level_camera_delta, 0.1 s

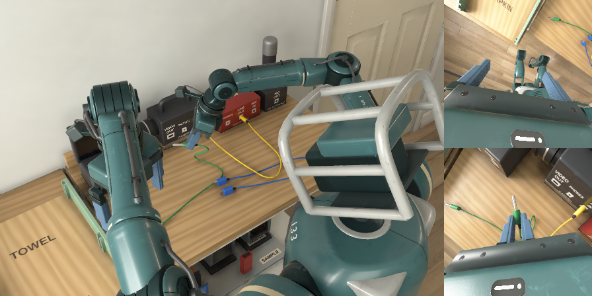R -96 876 1014, -42 91 1, 2 0 100, 13. L -161 628 571, 0 100 0, 60 0 80, 110. Base. Camera 988, -1 66 75, 100 1 0

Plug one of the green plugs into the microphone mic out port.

R533498532500517500487 L500500500500500500500 B500500500
